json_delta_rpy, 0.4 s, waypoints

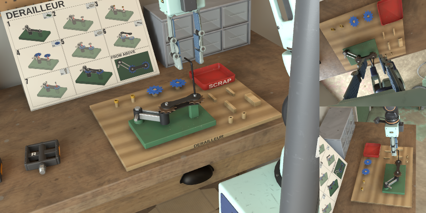R 465 37 1071, -9 -2 -100, -4 -100 2, 44. Base. Camera -425 452 1555, 79 -29 -53, -40 -91 -9

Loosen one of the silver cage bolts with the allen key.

{"arm": {"position": {"x": 1.5, "y": 0.3, "z": 0.7}, "rotation": {"roll": 1.2, "pitch": 1.1, "yaw": 3.0}}, "base": {"forward": 0.0, "left": -0.1, "turn_left": 0.0}}
